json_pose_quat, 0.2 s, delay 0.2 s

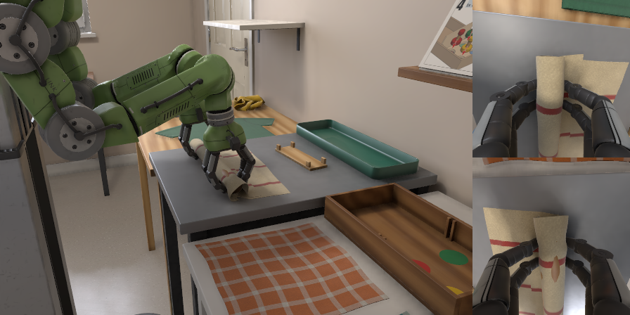R 361 -121 22, 12 1 -99, -99 -5 -12, 33, tips 18 -24 146, 18 25 146, -18 25 147, -18 -25 147. L 351 113 23, 12 0 -99, 99 4 12, 32, tips 18 22 147, 18 -25 147, -18 -26 147, -18 24 147. Base. Camera 106 -950 414, 29 89 -36, 95 -32 -2
{"right": {"position": [0.361, -0.121, 0.022], "rotation": [0.044, -0.723, 0.688, -0.042], "gripper": 0.033, "thumb": [0.018, -0.024, 0.146], "index": [0.018, 0.025, 0.146], "middle": [-0.018, 0.025, 0.147], "ring": [-0.018, -0.025, 0.147]}, "left": {"position": [0.351, 0.113, 0.023], "rotation": [0.043, 0.690, 0.721, 0.043], "gripper": 0.032, "thumb": [0.018, 0.022, 0.147], "index": [0.018, -0.025, 0.147], "middle": [-0.018, -0.026, 0.147], "ring": [-0.018, 0.024, 0.147]}, "base": [0.000, 0.000, 0.000]}

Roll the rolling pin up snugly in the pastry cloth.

{"right": {"position": [0.360, -0.121, 0.024], "rotation": [0.045, -0.723, 0.688, -0.042], "gripper": 0.049, "thumb": [0.018, -0.034, 0.147], "index": [0.018, 0.034, 0.147], "middle": [-0.018, 0.034, 0.147], "ring": [-0.018, -0.034, 0.147]}, "left": {"position": [0.350, 0.113, 0.025], "rotation": [0.042, 0.690, 0.721, 0.042], "gripper": 0.049, "thumb": [0.018, 0.034, 0.147], "index": [0.018, -0.034, 0.147], "middle": [-0.018, -0.034, 0.147], "ring": [-0.018, 0.034, 0.147]}}
